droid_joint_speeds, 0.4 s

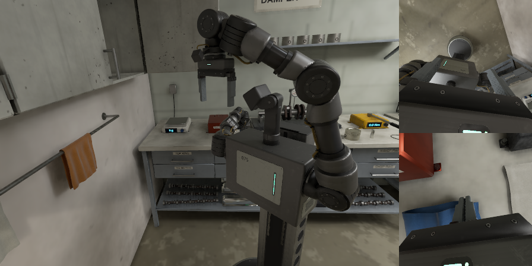R joints 99 140 42 25 54 -53 89, -582 -664 945, -36 -43 -82, -78 63 1, 3. L joints 166 -7 -122 52 18 115 -106, 313 -41 1469, 0 0 -100, 0 -100 0, 110. Torso joints 679. Camera 764 424 1611, -59 -73 -36, -76 64 -6

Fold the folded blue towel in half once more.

[-0.09, -0.04, -0.13, 0.14, 0.50, -0.17, -0.32, 1.00, 0.00, 0.00, 0.00, 0.00, 0.00, 0.00, 0.00, 0.00, 0.000]
